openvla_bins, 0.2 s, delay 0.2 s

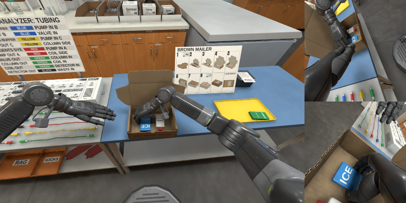R -39 114 680, 0 68 74, -100 4 -4, 53, tips 15 11 124, 20 79 125, 4 79 125, -13 79 122, -27 76 109. L -272 103 547, -9 69 72, -94 17 -28, 30, tips 55 -104 74, 26 -144 97, 4 -153 102, -18 -145 97, -39 -121 88. Base. Head -3 46. Camera 1397, 0 -67 -74

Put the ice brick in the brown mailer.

128 120 120 128 128 128 142 129 117 129 128 134 128 128 132 128 128 130 128 128 128 128 128 128 128 128 128 128 77 128 128 128 128 128 128 128 128 128 128 128 128 128 128 128 128 128 128 128 128
